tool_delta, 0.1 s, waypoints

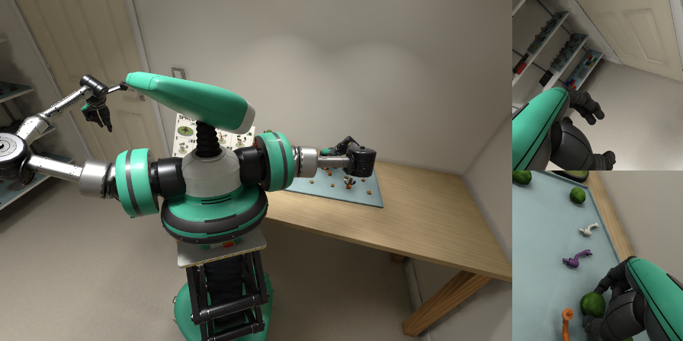R 401 809 1045, 0 100 0, -54 0 84, 17, tips 15 25 125, 15 70 125, 6 43 66, -9 40 59, -21 40 53. L -599 504 879, 0 100 0, 75 0 -66, 45, tips 15 -16 124, 24 -76 125, 6 -77 125, -10 -40 66, -21 -39 59. Base. Camera 835, 2 63 77, 100 -3 0

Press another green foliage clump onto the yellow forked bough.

R508525464500500499486t501509498i501492498m500501498r499501498l500501498 L499500500500501499501t500500500i500500500r500500500l500500500 B500500500
